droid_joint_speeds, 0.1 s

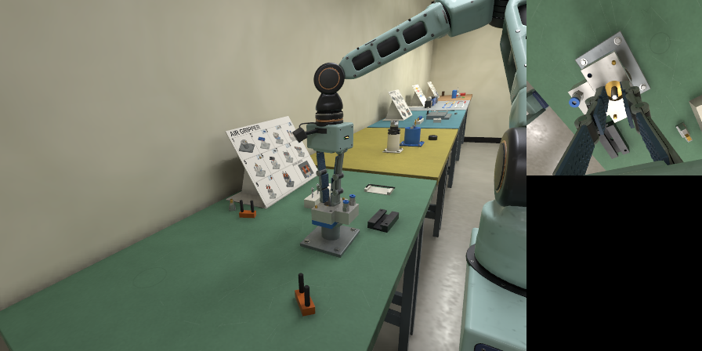R joints 86 45 87 121 -50 66 -50, 392 -138 126, 0 0 -100, 96 -26 0, 22. Torso joints 356. Base. Camera 115 488 400, 58 -76 -30, -80 -59 -8

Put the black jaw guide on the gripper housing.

[0.08, -0.06, 0.14, -0.05, 0.11, 0.10, -0.07, 0.84, 0.001, 0.000, 0.000, 0.00]
